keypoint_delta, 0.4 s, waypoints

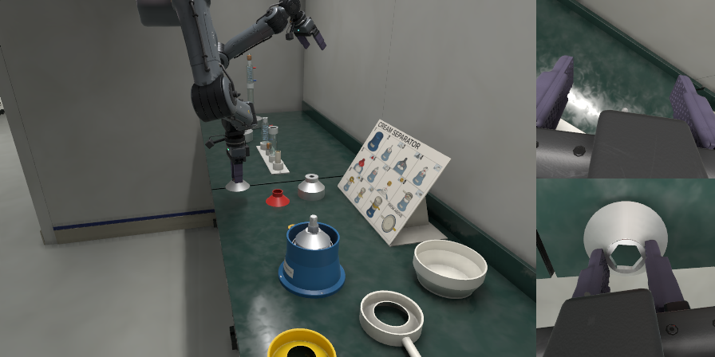R -119 543 1225, 0 100 0, 31 0 -95, 36. L 197 141 1706, 54 75 37, 58 -2 -81, 94. Base. Camera 642, -1 41 91, 100 2 0

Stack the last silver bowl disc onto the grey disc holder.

R569446368504501497495501504 L500500500 B500500500
